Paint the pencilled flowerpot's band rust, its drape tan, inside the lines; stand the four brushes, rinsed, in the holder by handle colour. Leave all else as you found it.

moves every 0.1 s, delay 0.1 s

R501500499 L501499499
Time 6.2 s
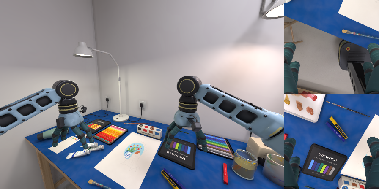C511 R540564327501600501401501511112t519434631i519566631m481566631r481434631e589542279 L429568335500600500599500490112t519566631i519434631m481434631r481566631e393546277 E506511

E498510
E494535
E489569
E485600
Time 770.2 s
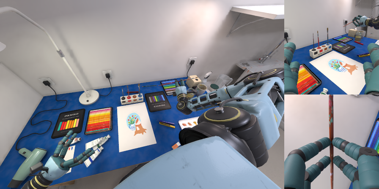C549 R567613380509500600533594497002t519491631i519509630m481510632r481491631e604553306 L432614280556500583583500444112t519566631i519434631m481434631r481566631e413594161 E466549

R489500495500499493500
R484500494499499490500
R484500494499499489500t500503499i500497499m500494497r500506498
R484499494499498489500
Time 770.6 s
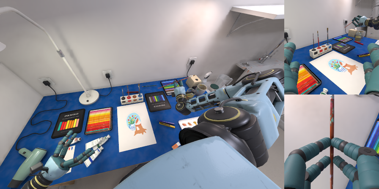C549 R564613379509500600540592496000t519493630i519505629m481510631r481491631e603554307 L432614280556500583583500444112t519566631i519434631m481434631r481566631e413594161 E466549

R484499495500498489500
R484499495500498489500
R483499495500498489500
R483500494499498489500
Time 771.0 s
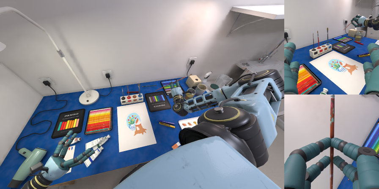C549 R558613377506500600552585497000t519494630i519506629m481509631r481491631e602556308 L432614280556500583583500444112t519566631i519434631m481434631r481566631e413594161 E466549

R483500494499498489500
R483499494499498489500
R483499494500498489500
R483499494500498489500
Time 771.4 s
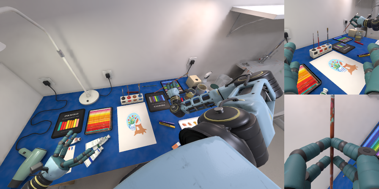C549 R552613376504501600562578497000t519494630i519506629m481509631r481491631e600558310 L432614280556500583583500444112t519566631i519434631m481434631r481566631e413594161 E466549

R483499494500498489500
R482500495500499489500
R483500495500499489500e491506509
R482500494500498489500
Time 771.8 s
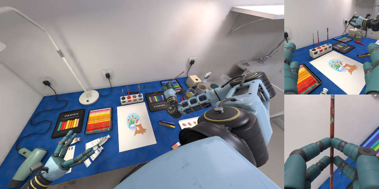C549 R546613374503500600572569498000t519494630i519506629m481509631r481491631e598561312 L432614280556500583583500444112t519566631i519434631m481434631r481566631e413594161 E466549

R481500493500498488500
R478501492500498488500
R475501491500498488500
R471501490501497488500
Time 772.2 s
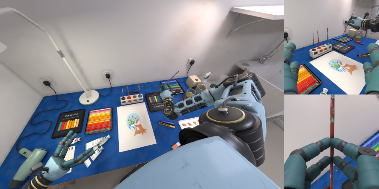C549 R539614372501500600581559499000t519494630i519506629m481509631r481491631e595564315 L432615280556500583583500444112t519566631i519434631m481434631r481566631e414594161 E466549

R468501489501497487500
R466501489501497486500
R463500489501497486500
R462500488501497487500
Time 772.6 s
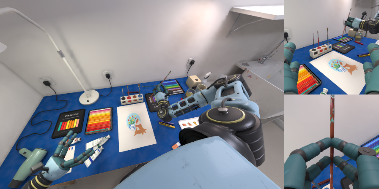C549 R529615369498500600589546502000t519494630i519506629m481509631r481491631e588569319 L432615280556500583583500444112t519566631i519434631m481434631r481566631e414594161 E466549

R461501487502497487500
R461502488502497487500
R460503489502497487500e468517513
R460503490502497488500
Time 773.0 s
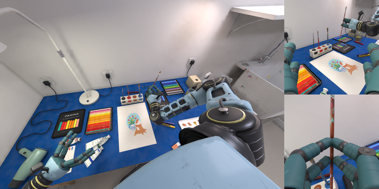C549 R515615365495498600595531506000t519494630i519506629m481509631r481491631e579576323 L432615279556500583583500444112t519566631i519434631m481434631r481566631e414594161 E466549

R461503491502497488500
R463502492502497489500
R464502493502497489500
R467502496502498490500
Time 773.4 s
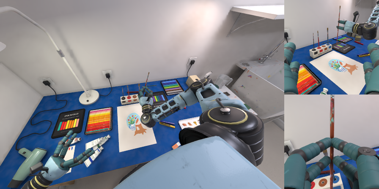C549 R502616363491497600598517509000t519494630i519506629m481509631r481491631e569580326 L432614279556500583583499444112t519566631i519434631m481434631r481566631e414594161 E466549

R470503499502498491500
R473503503501498492500
R477504506501499493500
R480503510501499494500
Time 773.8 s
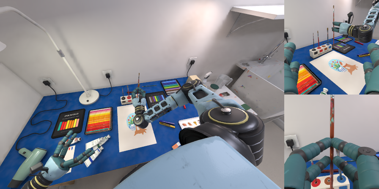C549 R492617363489496599599507511000t519494630i519506629m481509631r481491631e561583327 L432614279556500583583499444112t519566631i519434631m481434631r481566631e414594161 E466549

R483504514501499495500
R487505521500499496500
R491506527500500497500
R495506532500500498500
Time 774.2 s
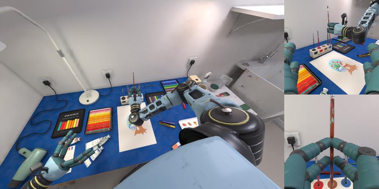C549 R486619368488495599599501512000t519494630i519506629m481509631r481491631e556583327 L432614279556500583583499444112t519566631i519434631m481434631r481566631e414594161 E466549

R497506535500500498500
R499505533
R500503528
R501502519
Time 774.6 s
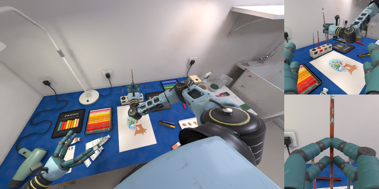C549 R485621380489495599599498511000t519494630i519506629m481509631r481491631e555582328 L432614279556500583583499444112t519566631i519434631m481434631r481566631e414594161 E466549

R501501512
R501501506
hold
hold
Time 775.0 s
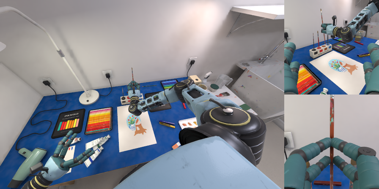C549 R485622384488496599599498512000t519494630i519506629m481509631r481491631e554582328 L432614279556500583583499444112t519566631i519434631m481434631r481566631e414594160 E466549

hold
hold
hold
hold
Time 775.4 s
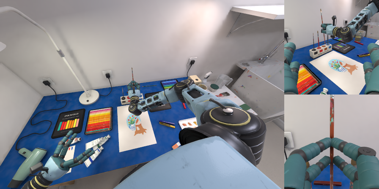C549 R484622384488496599599498512000t519494630i519506629m481509631r481491631e554582328 L432614279556500583583499444112t519566631i519434631m481434631r481566631e414594160 E466549

R502500500
hold
hold
R501499499
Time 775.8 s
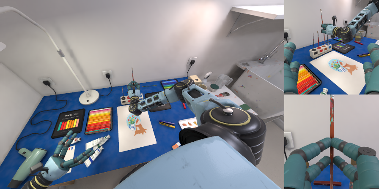C549 R485622384488496599599498512000t519494630i519506629m481509631r481491631e555582328 L432614279556500583583499444112t519566631i519434631m481434631r481566631e414594160 E466549

hold
hold
R501500499
R501501499501500500500
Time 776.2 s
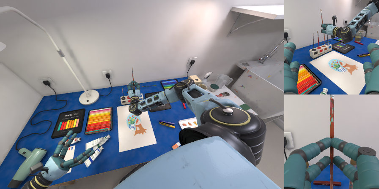C549 R485622384488496599599498512000t519494630i519506629m481509631r481491631e555582328 L432614279556500583583499444112t519566631i519434631m481434631r481566631e414594160 E466549

R501502499503500500500
R500503499504500500500
R500503498505500501500
R500503498506500501500
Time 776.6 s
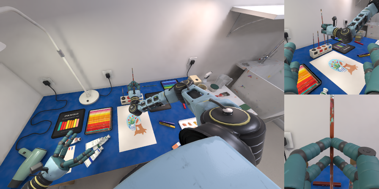C549 R485623384488493599599498512000t519494630i519506629m481509631r481491631e553583328 L432614279556500583583500444112t519566631i519434631m481434631r481566631e414594160 E466549

R501504499506500501500
R501504499506500501500
R501504499506500501500
R501502499505500501500
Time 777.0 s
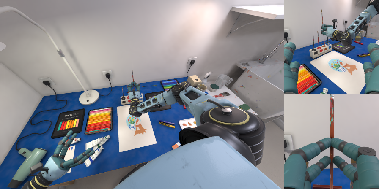C549 R485624384488486598599498511000t519494630i519506629m481509631r481491631e551586326 L432614279556500583583499444112t519566631i519434631m481434631r481566631e414594160 E466549

R501502500504500501500
R500501499503500501500
hold
hold
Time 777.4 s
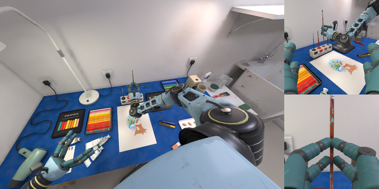C549 R485625384489481598599499511000t519494630i519506629m481509631r481491631e549587326 L432614279556500583583499444112t519566631i519434631m481434631r481566631e414594160 E466549

hold
hold
R501499500
R501500501
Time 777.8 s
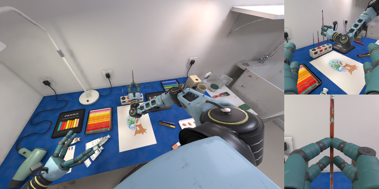C549 R485625384489481597599499511000t519494630i519506629m481509631r481491631e549587326 L432614279556500583583499444112t519566631i519434631m481434631r481566631e414594160 E466549

R501501501
R500502501
R500503500
R500504499
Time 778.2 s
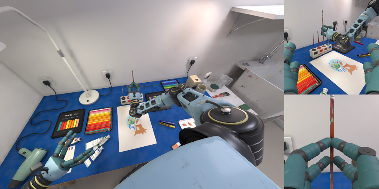C549 R485625384489481597599499511000t519494630i519506629m481509631r481491631e549587326 L432614279556500583583499444112t519566631i519434631m481434631r481566631e414594160 E466549

R501504499
R501504499
R502504499
R501504499
